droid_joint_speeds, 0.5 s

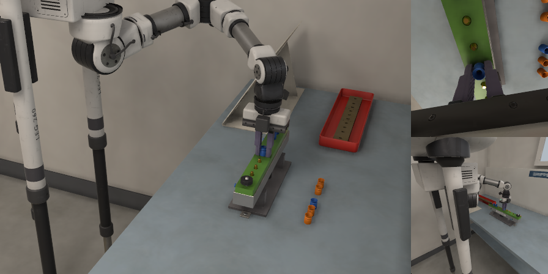R joints -65 102 98 117 84 78 41, 676 58 115, 0 1 -100, 100 -2 0, 17. Torso joints 685. Base. Camera 922 -1126 797, -29 83 -47, 94 34 3

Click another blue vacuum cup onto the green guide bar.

[0.01, 0.00, 0.01, 0.00, 0.00, 0.00, 0.00, 0.69, 0.001, 0.000, 0.000, 0.000]
